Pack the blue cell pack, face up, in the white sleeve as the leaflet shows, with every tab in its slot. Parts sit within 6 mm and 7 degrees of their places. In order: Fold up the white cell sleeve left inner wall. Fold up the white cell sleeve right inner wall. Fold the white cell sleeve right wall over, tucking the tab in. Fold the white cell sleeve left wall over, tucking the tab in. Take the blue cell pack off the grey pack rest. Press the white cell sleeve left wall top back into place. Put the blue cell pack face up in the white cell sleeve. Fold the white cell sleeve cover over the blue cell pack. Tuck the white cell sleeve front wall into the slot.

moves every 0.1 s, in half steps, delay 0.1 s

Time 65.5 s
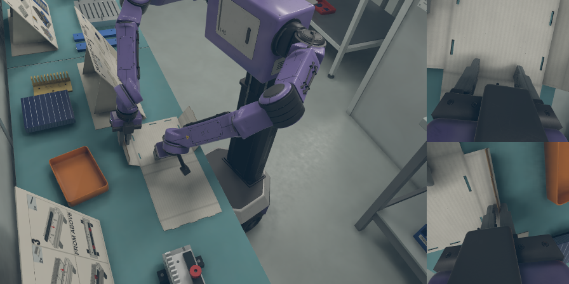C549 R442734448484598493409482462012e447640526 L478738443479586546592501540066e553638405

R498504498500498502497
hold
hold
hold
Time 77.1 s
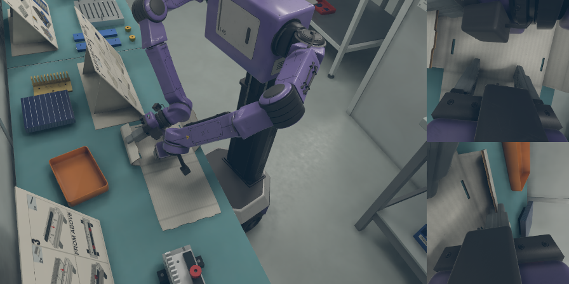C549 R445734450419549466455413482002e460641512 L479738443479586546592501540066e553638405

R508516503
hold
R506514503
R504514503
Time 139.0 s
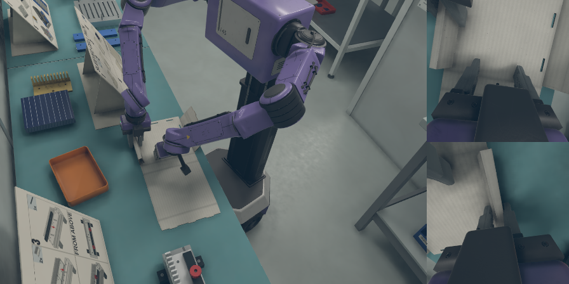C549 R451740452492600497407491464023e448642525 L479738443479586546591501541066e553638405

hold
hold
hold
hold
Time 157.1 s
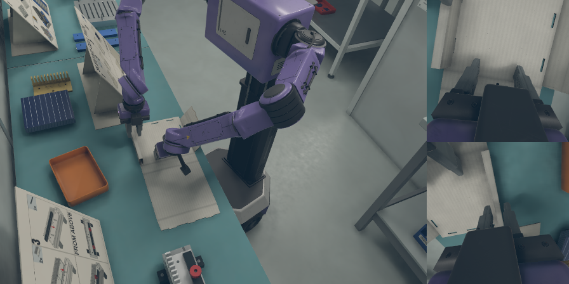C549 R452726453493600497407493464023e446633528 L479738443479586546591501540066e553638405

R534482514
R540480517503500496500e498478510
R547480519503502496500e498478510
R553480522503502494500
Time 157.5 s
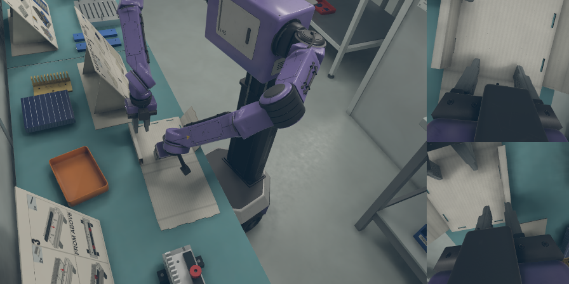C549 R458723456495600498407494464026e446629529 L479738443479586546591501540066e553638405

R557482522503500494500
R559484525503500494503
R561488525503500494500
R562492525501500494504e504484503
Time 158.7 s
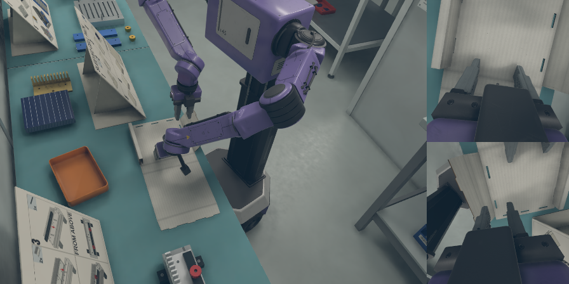C549 R494718470492600497407492465033e454615526 L479738443479586546591501540066e553638405

R547508512497500508500
R535512510496500509500
R523526508496500511500e536500468
R515542505496500513500e537510462
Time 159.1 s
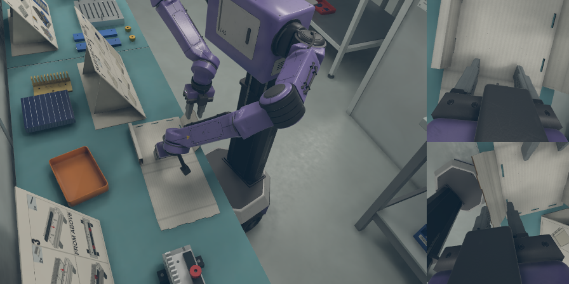C549 R502720472487599494407486465033e461611520 L479738443479586546591501540066e553638405

R506548501496500511500e531518465
R498546498
R492540497
R489532494
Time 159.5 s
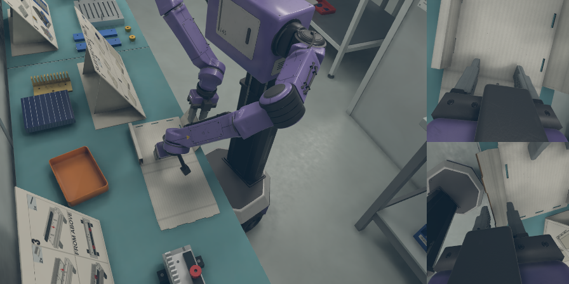C549 R504727473480598492408479466033e466614515 L479738443479586546591501540066e553638405

R483518493
R477504490500500500495
R477494490500500498500
R479492490503500496492
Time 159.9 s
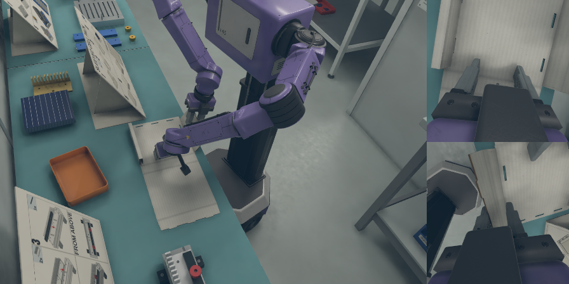C549 R501730472481598492409479465029e466616514 L479738443479586546591501540066e553638405

R481494491503500492492
R483496491504500491492
R487496494504500489493
R489498494504500491500
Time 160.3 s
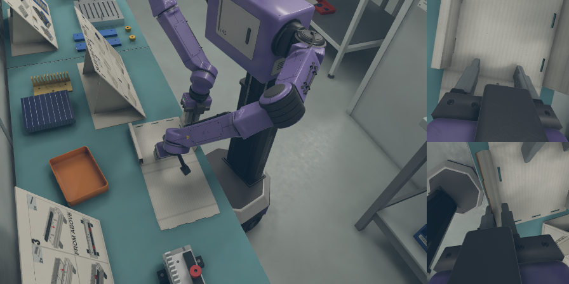C549 R499728471485599494408484465014e462616517 L479738443479586546591501540066e553638405

R496500497
R502502500501500496500
R504502501
hold
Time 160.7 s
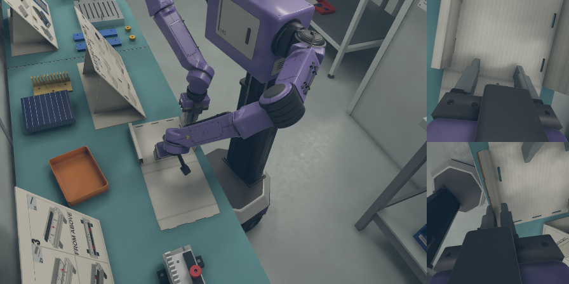C549 R499728471488599495407487465014e460617518 L479738443479586546591501540066e553638405

hold
hold
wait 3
R498500498
hold
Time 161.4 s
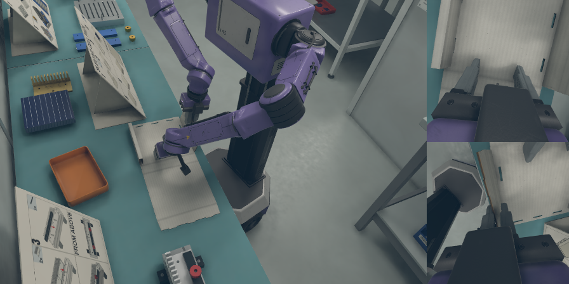C549 R499728471488599495407487465014e460617518 L479738443479586546591501540066e553638405

hold
hold
R496502497502500500494
hold
R496502497500500500497
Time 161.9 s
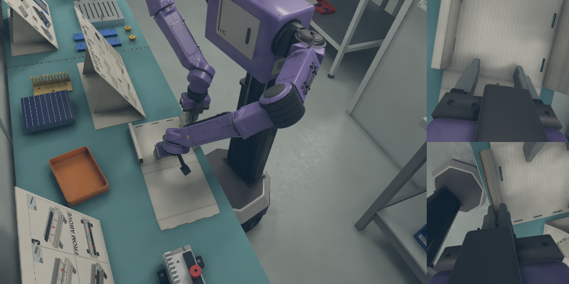C549 R499728471488599495407487465006e461617518 L479738443479586546591501540066e553638405

R496502497500500500497e493506503
Re493506503
hold
R496502497500500498497
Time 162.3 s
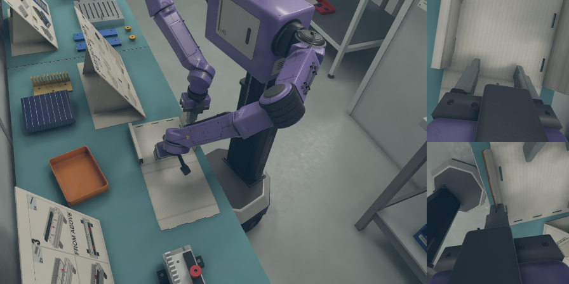C549 R499728471488599495407487465002e460617518 L479738443479586546591501540066e553638405

hold
hold
hold
R494504497504500489500
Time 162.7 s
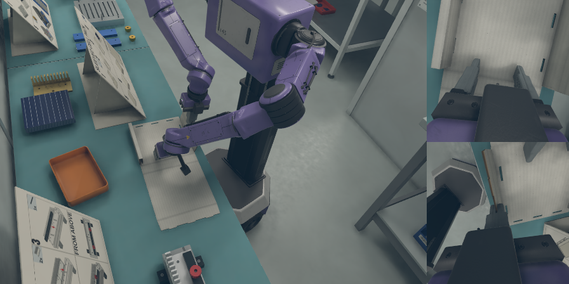C549 R499728471488599495407487465002e460618518 L479738443479586546591501540066e553638405

R493508495508500477500
R491512494512500466500
R489518494515502460500
R489522494516502458500
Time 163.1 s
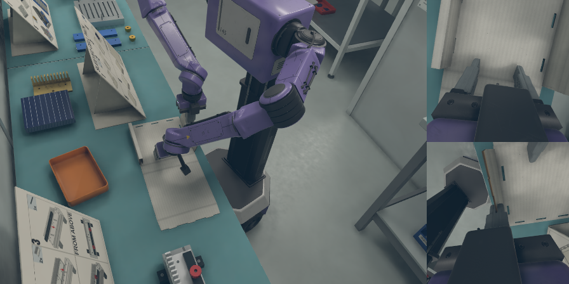C549 R499728471505600502407506464002e452624523 L479738443479586546591501540066e553638405

R487526494516502456500
R489528494516500458500e464582532
R491530494516502458500
R492532497514502458500
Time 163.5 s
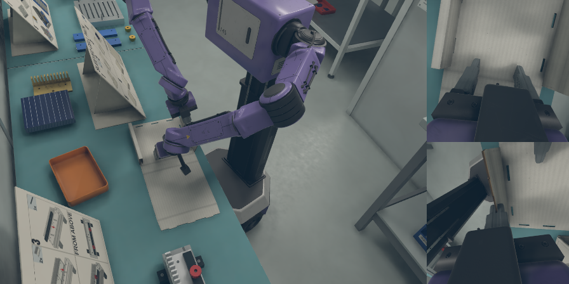C549 R498728471531594513412534466002e446636528 L479738443479586546591501540066e553638405

R494532497514502458500
R496530497513502460500
R496528497513502460500
R498524498513502462500
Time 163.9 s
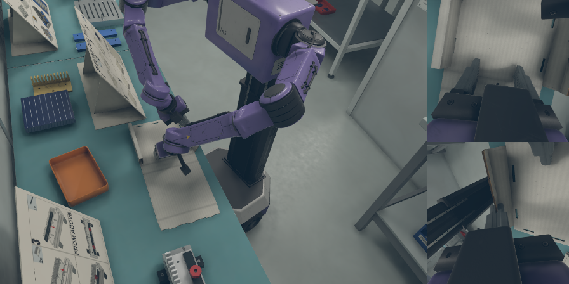C549 R498729471552583521423556470002e444645530 L479738443479586546591501540066e553638405

R498522498513502464500
R498518498509502475500
hold
hold
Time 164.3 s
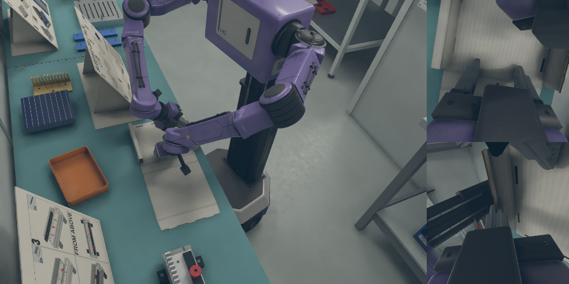C549 R498731471568568527437573476002e446655529 L479738443479586546591501540066e553638405

R496510497498502502500
hold
hold
R496512497501502492500
R498514498505502485500
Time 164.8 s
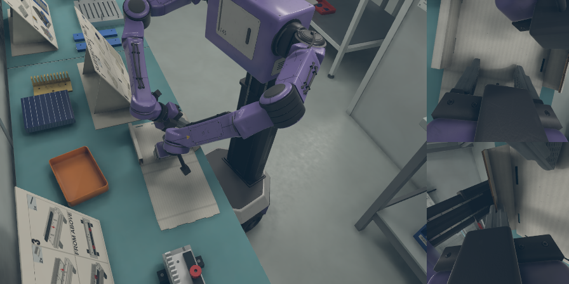C549 R498731471569568527437574476002e447655529 L479738443479586546591501540066e553638405

R502514498508502479500
R504514501506502479500
R508514501506502481500
R512514502505502485500e512534502
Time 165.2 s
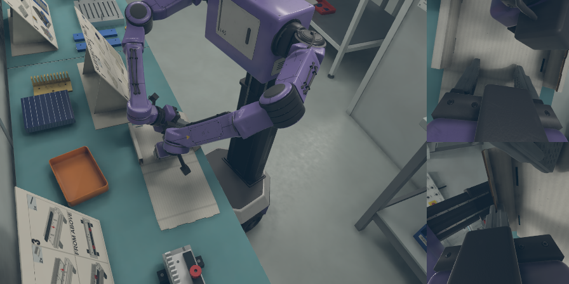C549 R498732471576558530445581479002e449660528 L479738443479586546591501540066e553638405

R514512502504502489500
R515512505
R517510505
R519512506 L500514498
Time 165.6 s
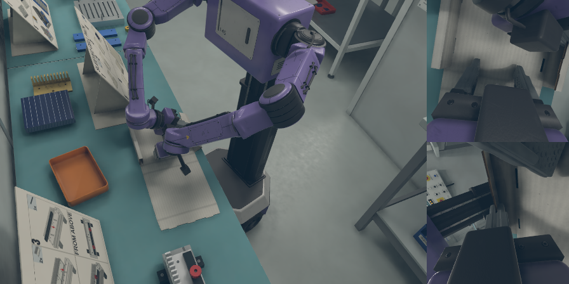C549 R500733472579553531451585481002e451664527 L479738443479586546591501540066e553638405

R519512506
R521512506
R519510506
R519508506
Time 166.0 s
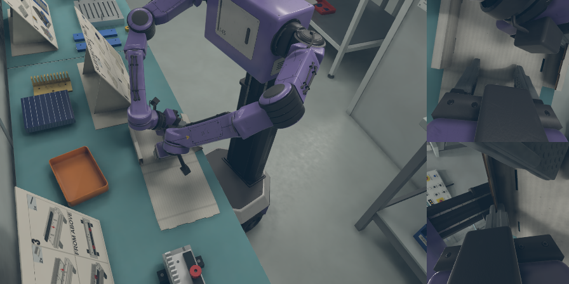C549 R501735472579553531451585481002e451665528 L479738443479586546591501540066e553638405

R517508505
R515508505
hold
hold
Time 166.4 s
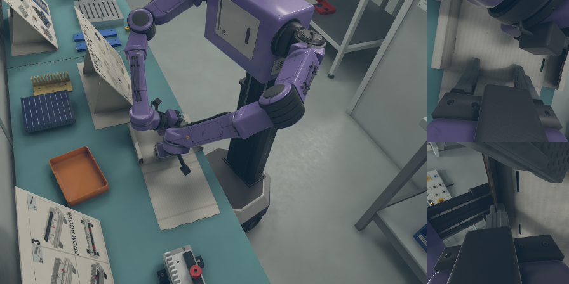C549 R503736473579553531451585481002e451665528 L479738443479586546591501540066e553638405

hold
hold
hold
hold
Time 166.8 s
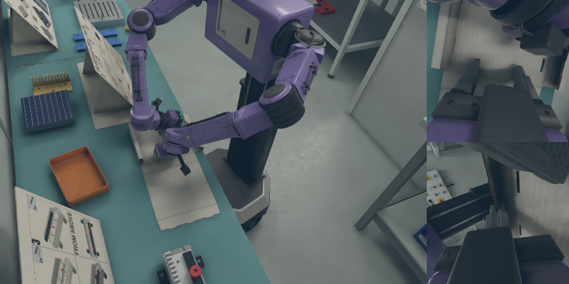C549 R503736473579552531451585481002e451665528 L479738443479586546591501540066e553638405

hold
R502502500497502504500
R498500498496502509514
R498498498494502513510
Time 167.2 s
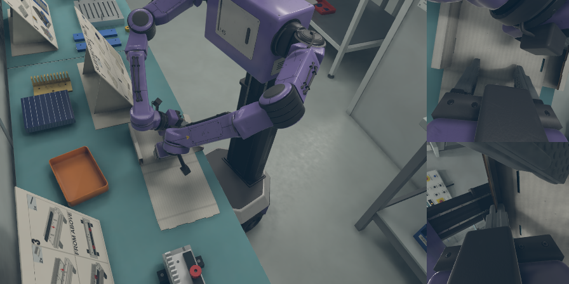C549 R503736473579554531450584481003e450664528 L479738443479586546592501540066e553638405

R496498497493502515500
R496496497492500523506
R494492497488500530510 L500516498
R496488497485500536500
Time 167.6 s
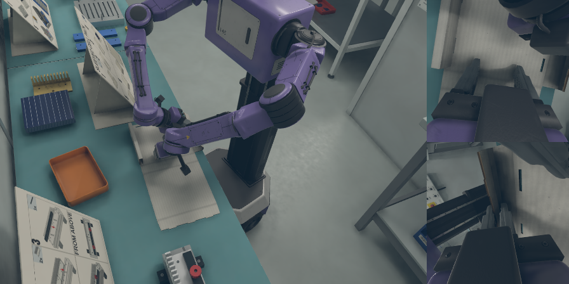C549 R503735473574562528442579478018e448661529 L479738443479586546591501540066e553638405

R496484497485500540504
R494480497484500542500e488430500
R491476494484500544500e492426499
R491474494484500542500
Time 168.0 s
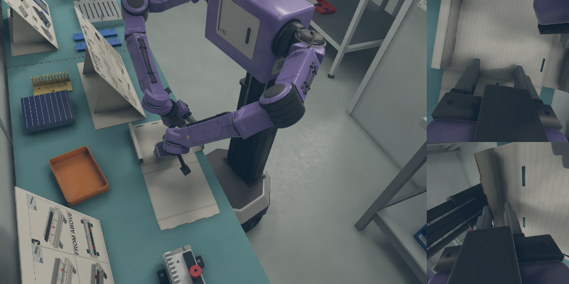C549 R503732473555581521424558471026e445646530 L479738443479586546591501540066e553638405

R493470495487500540504
R496468497487500536500
R498468500488500532500
R500474498489500528500
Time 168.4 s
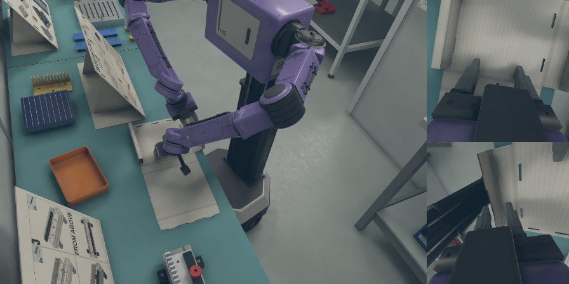C549 R502728472536592513414538467030e446636528 L479738443479586546591501540066e553638405

R500480498492500523500
R500488498495500515500
R500494498499500508503
hold
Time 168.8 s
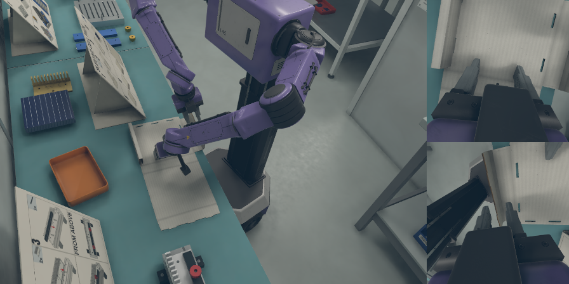C549 R502724472522597508409523465030e449626527 L479738443479586546591501540066e553638405

hold
hold
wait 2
R499506496499500504500
R501512496497500508500e508498489
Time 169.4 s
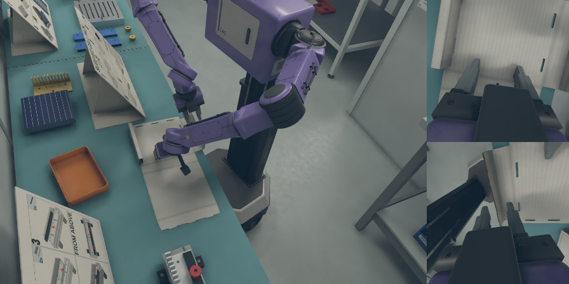C549 R502724473520598508409522466033e449625526 L479738443479586546591501540066e553638405

R503518496495500515500e515492482
R503522496493500519500e522486478
R501526496492500521500
R498528498492500521500
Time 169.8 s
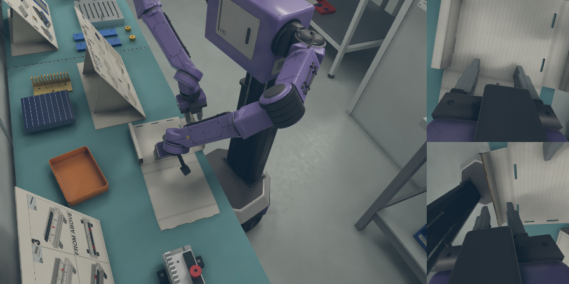C549 R503727472512599504407513465033e452624523 L479738443479586546591501540066e553638405

R496526497493500519500
R494524497493500515500
R491516496496500509500
R487508494
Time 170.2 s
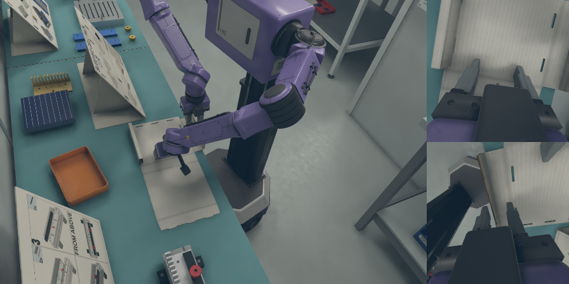C549 R502731472500600500406500465033e458621518 L479738443479586546591501540066e553638405

R485506493
R483508493
R481512493
R479514490
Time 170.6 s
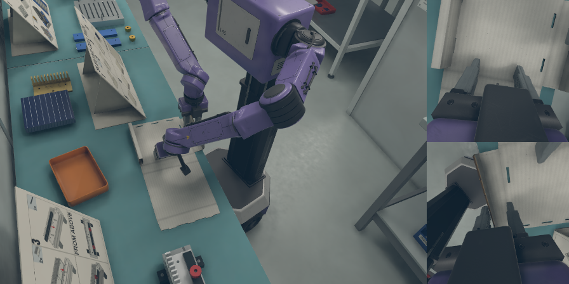C549 R501732471500600500406500465033e458621518 L479738443479586546591501540066e553638405

R479516490
R481518491
R485520493
R487522494
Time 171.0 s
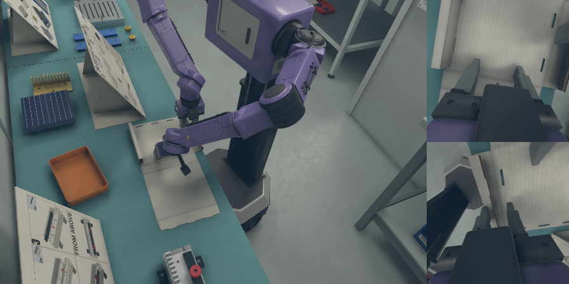C549 R498734470500600500406500465033e457623519 L479738443479586546591501540066e553638405

R489522494
R491520496
R492516497
hold
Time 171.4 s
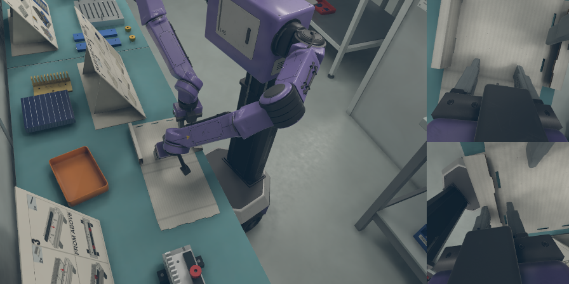C549 R496737470500600499406500465033e456625518 L479738443479586546591501540066e553638405

hold
hold
hold
R500508500504500489495e484524509
